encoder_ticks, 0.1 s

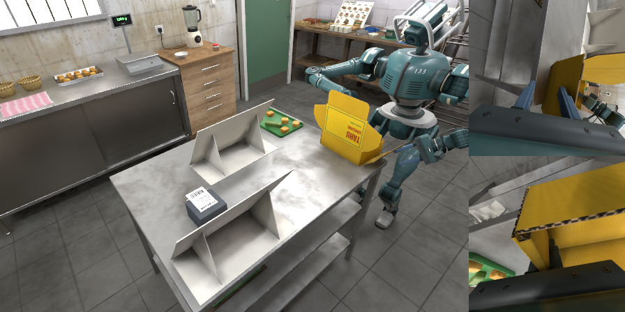R joints 81 39 -89 117 -125 87 84, 472 -130 854, 43 -6 -90, 9 100 -2, 9. L joints 105 72 -118 109 -49 31 16, 488 219 911, 39 -70 -60, -6 -67 74, 44. Torso joints 317. Base. Camera 1557 526 1634, -46 -65 -60, -79 61 -6
2967,2489,1030,3374,631,3034,3005,9,3240,2866,703,3286,1487,2406,2228,44,317,0,0,2048

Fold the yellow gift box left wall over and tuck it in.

2967,2478,1013,3373,609,3047,3004,0,3264,2832,694,3292,1484,2385,2270,60,317,0,0,2048
